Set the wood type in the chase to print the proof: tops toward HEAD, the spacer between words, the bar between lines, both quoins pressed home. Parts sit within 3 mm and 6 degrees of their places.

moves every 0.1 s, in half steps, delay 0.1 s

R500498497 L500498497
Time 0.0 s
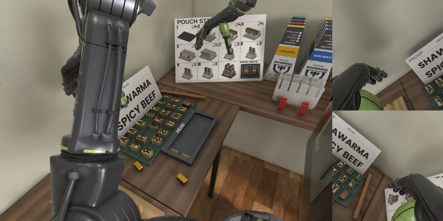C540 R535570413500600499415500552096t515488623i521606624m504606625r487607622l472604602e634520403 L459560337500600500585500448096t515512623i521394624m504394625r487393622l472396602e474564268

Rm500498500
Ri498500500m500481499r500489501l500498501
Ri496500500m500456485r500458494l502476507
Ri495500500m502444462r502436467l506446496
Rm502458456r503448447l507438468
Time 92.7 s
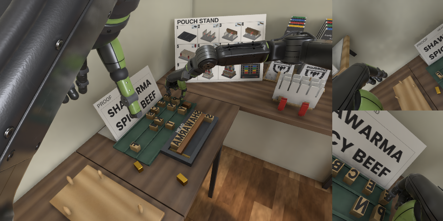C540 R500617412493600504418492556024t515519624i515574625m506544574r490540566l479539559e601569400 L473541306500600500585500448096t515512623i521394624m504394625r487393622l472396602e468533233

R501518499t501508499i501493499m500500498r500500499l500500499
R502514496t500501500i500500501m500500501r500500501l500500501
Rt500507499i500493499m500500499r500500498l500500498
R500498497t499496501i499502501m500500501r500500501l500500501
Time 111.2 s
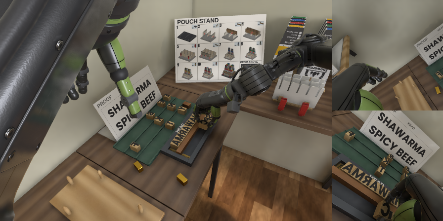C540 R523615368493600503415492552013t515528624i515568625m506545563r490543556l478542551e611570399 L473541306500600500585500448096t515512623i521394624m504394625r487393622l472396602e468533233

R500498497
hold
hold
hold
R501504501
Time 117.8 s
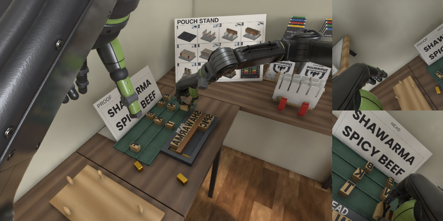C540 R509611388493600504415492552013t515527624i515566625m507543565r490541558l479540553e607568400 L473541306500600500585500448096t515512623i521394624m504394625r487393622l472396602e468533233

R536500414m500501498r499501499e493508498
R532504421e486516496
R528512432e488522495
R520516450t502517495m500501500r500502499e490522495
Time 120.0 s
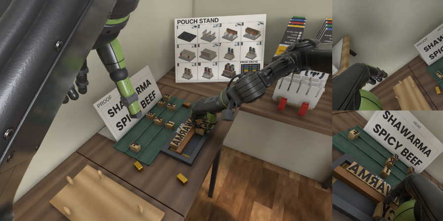C540 R520619366493600504415492552014t516526624i515566625m507545563r490543556l478541551e607574398 L473541306500600500585500448096t515512623i521394624m504394625r487393622l472396602e468533233

Rt500499500i500501500
Rt500497500i500503500
Rt500495500i500505500
Rt500494500i500507500m500499505r500498503l500500503
Rt500496500i500508500m500499506r500499503l500499503
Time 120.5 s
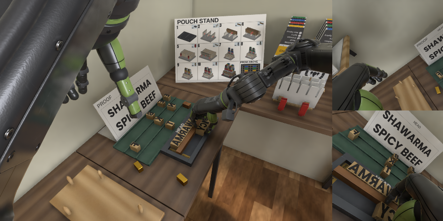C540 R520620366493600504415492552020t515522624i515569625m507545563r490543556l478541551e607574398 L473541306500600500585500448096t515512623i521394624m504394625r487393622l472396602e468533233

R500498497i500507500m500500506r500498507l501498506
R500496497m500500506r500499503
R499486499i500505501m500499505l500500503
R499476501m500499504r500500502l500500502
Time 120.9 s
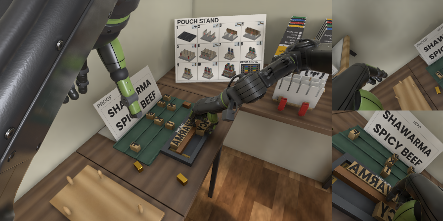C540 R520619366493600504415492552025t515519624i515575625m507544572r490541562l479539557e606573398 L473541306500600500585500448096t515512623i521394624m504394625r487393622l472396602e468533233

R498474504500506500500t500501500l500500502
R498476510500512500500i500499500
R496482517499522501500i500497500r500500502
R496488525499532501500
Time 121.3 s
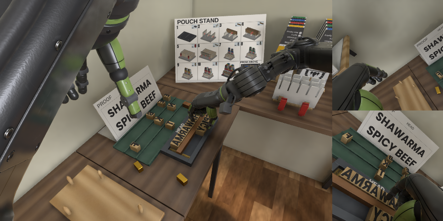C540 R520614368493600504420493560025t515520624i515576626m507543574r490541564l479539559e604573398 L473541306500600500585500448096t515512623i521394624m504394625r487393622l472396602e468533233

R495492528499536499500i500498500r500500502
R494494529499536499500i500499500r500499501
R494494529500536500500
R495494531500536500500e473504497
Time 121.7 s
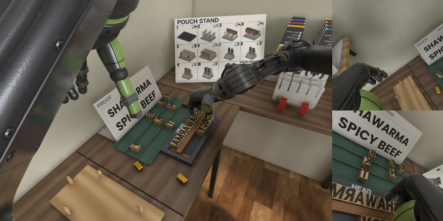C540 R518613374495600504437494577024t515520624i515575626m507543574r490540566l479539559e600574398 L473541306500600500585500448096t515512623i521394624m504394625r487393622l472396602e468533233

R494494529497538500500e470502497
R494496529497538500500
R494496529499536499500
R492496531500536500500
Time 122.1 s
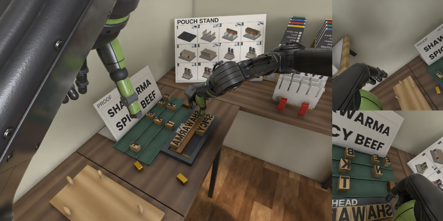C540 R517613382496600503461495592024t515520624i515574626m507543574r490540566l479539559e595575397 L473541306500600500585500448096t515512623i521394624m504394625r487393622l472396602e468533233

R492498531500536500500
R492498531499536499500
R492498531499536499500e471500494
R492498531500536500500e474486501
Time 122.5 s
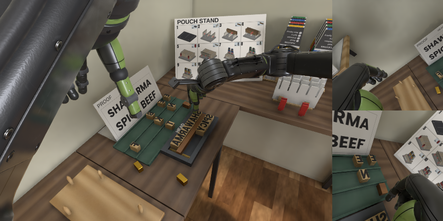C540 R515613389498600503487497599024t515520624i515574626m507543574r490540566l479539559e589577395 L473541306500600500585500448096t515512623i521394624m504394625r487393622l472396602e468533233

R494500529499536501500e474468507
R494498529497536500500e473460508
R492498531499536499500e470460505
R492500531499536499500e470466502
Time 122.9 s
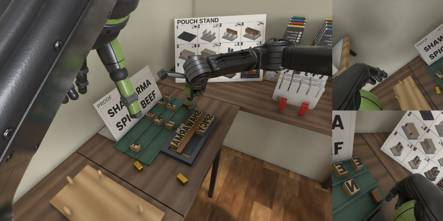C540 R513613396498600502515498599024t515520624i515574626m507543574r490540566l479539559e583572396 L473541306500600500585500448096t515512623i521394624m504394625r487393622l472396602e468533233

R494502529499536501500e473472500
R494502529499536501500e473478497
R494500527500536500500e472478495
R497504521499536499500e471480494
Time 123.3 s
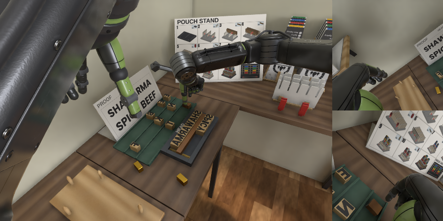C540 R512614403499600501542500591024t515520624i515574626m507543574r490540566l479539559e577565396 L473541306500600500585500448096t515512623i521394624m504394625r487393622l472396602e468533233

R498510515497530500500e476482494
R499516508499522501500e482490495
R501510504500512500500e489494496
Re492502497
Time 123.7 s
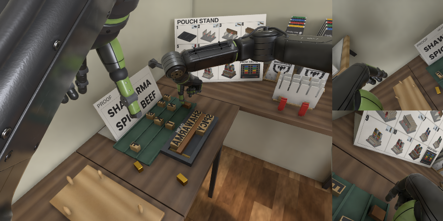C540 R511617406499600500559500580024t515520624i515574626m507543574r490540566l479539559e572562395 L473541306500600500585500448096t515512623i521394624m504394625r487393622l472396602e468533233

hold
hold
R503508497t500504500i500494500
R503518497e497498500
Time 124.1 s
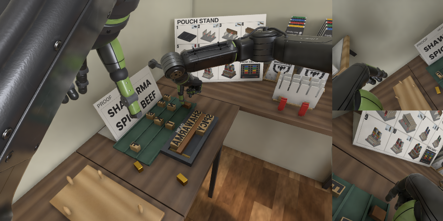C540 R511617406499600500560500580024t515520624i515574626m507543574r490540566l479539559e571562395 L473541306500600500585500448096t515512623i521394624m504394625r487393622l472396602e468533233

R503522497e494494500
R501518499i500497499e496498498
R500514497t500507499i501492498m500500499r500500499l500500499e495502497
R503510497t500502500i500497500m499500500r500501500l501500500
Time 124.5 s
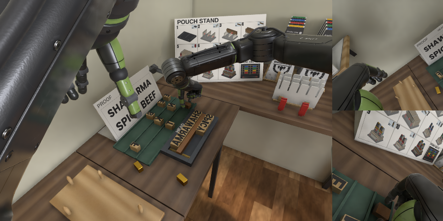C540 R512622406499600500560500580017t516524624i515568625m507543574r490540566l479539559e571561395 L473541306500600500585500448096t515512623i521394624m504394625r487393622l472396602e468533233

R503506497t500507499i501492499m500500499r500501499l500500499
R501500499t499498501i499504501m500500501r500500501l500500501
hold
Ri499506501
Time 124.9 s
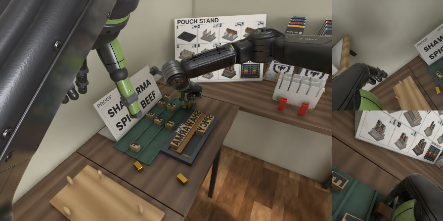C540 R512623406499600500560500580011t515527624i516564625m507543573r490540565l478539559e571562394 L473541306500600500585500448096t515512623i521394624m504394625r487393622l472396602e468533233

Rt500505500i500496500
Rt500507500i500495500
Ri500494500
Rt500502500i500499500
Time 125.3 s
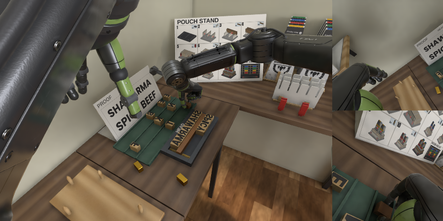C540 R512623406499600500560500580008t515530625i515564626m507543574r490540566l478539560e571562394 L473541306500600500585500448096t515512623i521394624m504394625r487393622l472396602e468533233

Rt501507498i501493498m500500499r500500499l501500499
Rt501513495i502486495m500500497r500500497l501500497
Rt502517494i503483494
Rm500500497r500500497e493482501
Rm500500497r500500497l500500498e489464502
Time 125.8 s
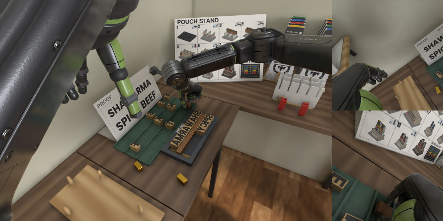C540 R512623406499600500560500580006t515532624i516562625m507543572r490540563l479539557e571560395 L473541306500600500585500448096t515512623i521394624m504394625r487393622l472396602e468533233

Rt501517495m500500497l500500498e489452502
Ri502484494m500500497r500500497l501501498e483452499
Rm500500497r500500497l501501498e483450496
Re482452495
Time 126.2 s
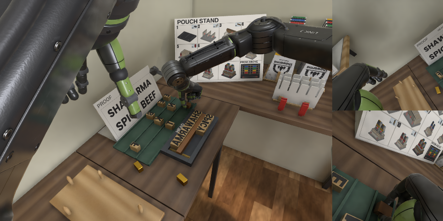C540 R512623406499600500560500580005t515532624i516562625m507544568r490540560l479540555e568550395 L473541306500600500585500448096t515512623i521394624m504394625r487393622l472396602e468533233

Rm500500497r500501497l500500498e478456490
Re478456487
Re471446483
Rm500501498r499501499l500501499e473454481
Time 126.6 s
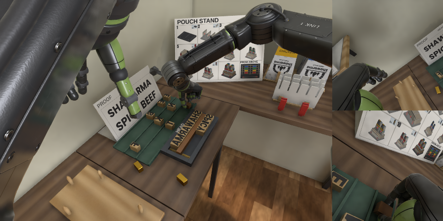C540 R512623406499600500560500580006t515532624i515562625m507544565r491541558l479540553e565543393 L473541306500600500585500448096t515512623i521394624m504394625r487393622l472396602e468533233

R501486499
R501466499
R502458496r500501499l500501499
R502460490
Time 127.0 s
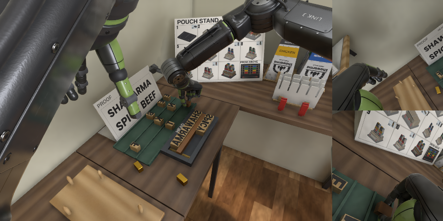C540 R511620406499600500560500580006t515532624i515562625m507545563r490541557l479541552e563535391 L473541306500600500585500448096t515512623i521394624m504394625r487393622l472396602e468533233

R503468473500498500500
R503476449500496500500e493480493
R505482424500496500500e487480488
R507488406500496500500e477486483
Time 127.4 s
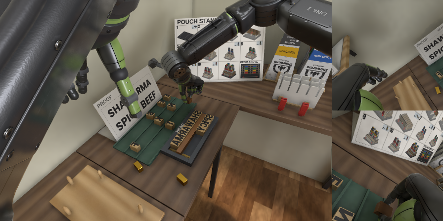C540 R512613400499600500558500581006t515532624i515562625m507545563r490542556l478542551e564531391 L473541306500600500585500448096t515512623i521394624m504394625r487393622l472396602e468533233

R509492399500496500500
R508494397500496500500
R506500401499496499500
R506508401499496499500
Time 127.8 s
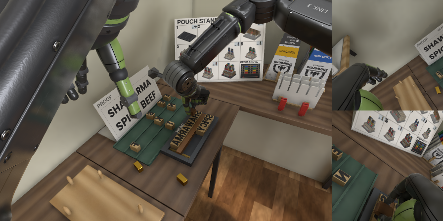C540 R513612376499600501555500583006t515532624i515562625m507545563r490542556l478542551e557529386 L473541306500600500585500448096t515512623i521394624m504394625r487393622l472396602e468533233

R506512410e454502463
R504514419499496499500e441442424
R502516442e439402391
R503516468500498500500e456426405
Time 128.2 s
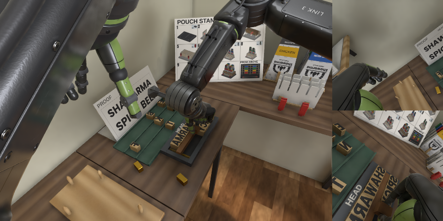C540 R514615359500600500553500585006t515532624i515562625m507545563r490542556l478542551e548524376 L473541306500600500585500448096t515512623i521394624m504394625r487393622l472396602e468533233

R504512486e478470448
R504506496e493492483
hold
hold
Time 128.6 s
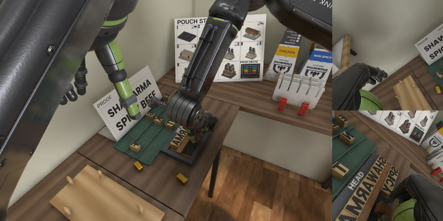C540 R515618355500600500553500585006t515532624i515562625m507545563r490542556l478542551e542514363 L472541306500600500585500448096t515512623i521394624m504394625r487393622l472396602e468533233

hold
R500504503
R497510505
R497508508e501516513
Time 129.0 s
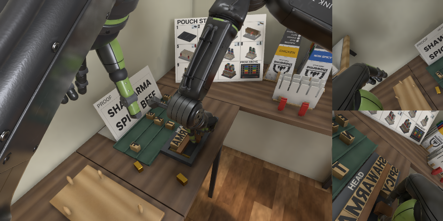C540 R515618355500600500552500585006t515532624i515562625m507545563r490542556l478542551e542515363 L473541306500600500585500448096t515512623i521394624m504394625r487393622l472396602e468533233

R498504510e503518519
R499504508e503516516
R502508506t503517495r500501500e501514510
R504512504501498501500e496504496
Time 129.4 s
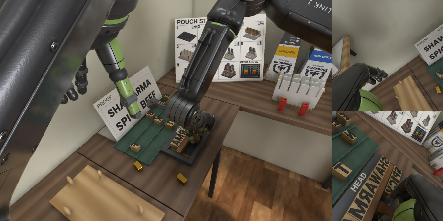C540 R514620357500600500553500585006t514532624i515562625m507545563r490542556l478542551e542519366 L473541306500600500585500448096t515512623i521394624m504394625r487393622l472396602e468533233

R505512503e490492480
R504508502
hold
hold
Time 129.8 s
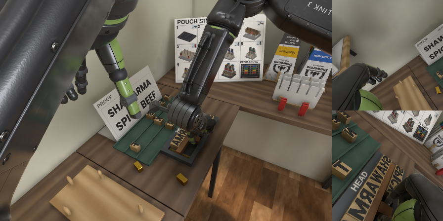C540 R515623357500600500552500585006t515532624i515562625m507545563r490543556l478542551e541518364 L472541306500600500585500448096t515512623i521394624m504394625r487393622l472396602e468533233

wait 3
R501498501
hold
hold
Rt501509498i501492498
Rt500501500i500500501
Rt500498500i500502500
Rt500497500i500503500
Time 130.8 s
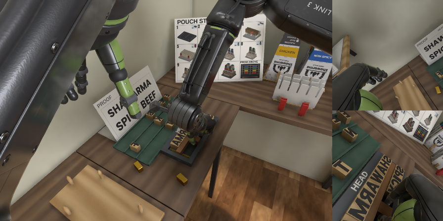C540 R515623357500600500552500586007t515531625i515563625m507545563r490543556l478542551e541518364 L473541306500600500585500448096t515512623i521394624m504394625r487393622l472396602e468533233

Ri500502499
hold
Rt500498500m500500502r500499502l500499501
Rm500499505r500500503l500500503
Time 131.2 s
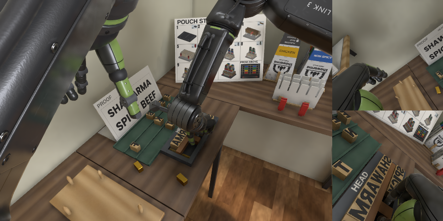C540 R514623357500600500552500586011t515528625i515565625m507545563r490543556l478542551e541518364 L472541306500600500585500448096t515512623i521394624m504394625r487393622l472396602e468533233

R503490500m500500503r500499504l500499503
R503476500m500497504l500499503e513496518
R501464501500496500500m500498504r500497504l501497504e521498530
R498464504500492500500i500501501r500498504e522502531
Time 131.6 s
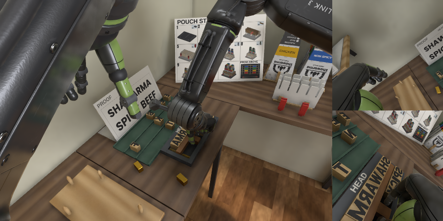C540 R515619357500600500551500586012t515527625i515566625m507543568r490542560l478541554e543517367 L472541306500600500585500448096t515512623i521394624m504394625r487393622l472396602e468533233

R494470508501484501500l501499503e518502524
R487478512501472501500m499500502r500500502e517508525
R479486519503466500500r500500502l500500502e515514526
R473490524503464500500m500500502e517518528
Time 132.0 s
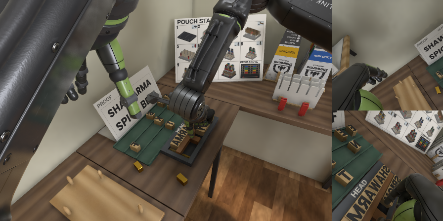C540 R512614359499600501537499593012t515527625i515567626m506542571r490540564l479539558e547518373 L473541306500600500585500448096t515512623i521394624m504394625r487393622l472396602e468533233

R470492527501464501500m500501502r500500502e518516527
R469494528501464501500e520518528
R469494528501464501500e521522530
R469494528503464500500m500501501e521524530
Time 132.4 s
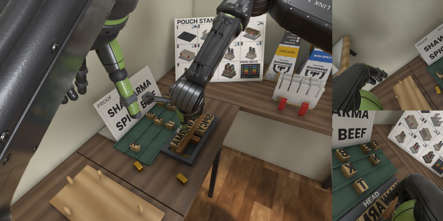C540 R505612365499600502510498599013t515527625i515567626m506542573r490540566l479539559e552522379 L473541306500600500585500448096t515512623i521394624m504394625r487393622l472396602e468533233

R469496528504464502500m500501501e522522528
R469498528503464503500e522526528
R469498528501462501500e523522525
R469498528501464501500e522508518
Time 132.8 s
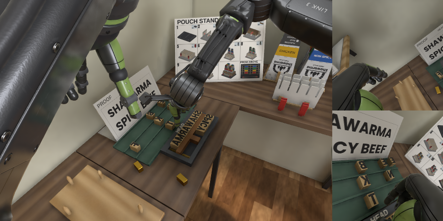C540 R498612371498600503486497599013t515527625i515567626m506543574r490540566l479539559e555526384 L473541306500600500585500448096t515512623i521394624m504394625r487393622l472396602e468533233

R469498528503464503500e520500514
R469498528503464503500e519508515
R469500528501464501500e526520523
R467502529501464501500e524524521
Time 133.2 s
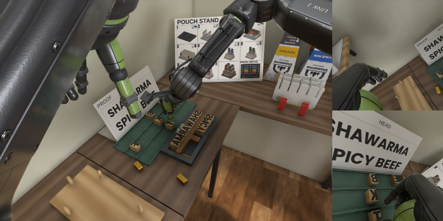C540 R490612377496600504460495591013t515527625i515567626m506543574r490540566l479539559e560528388 L473541306500600500585500448096t515512623i521394624m504394625r487393622l472396602e468533233

R467502529501464501500
R469500528501464501500
R470502527503464503500
R470502527501464501500e518522514
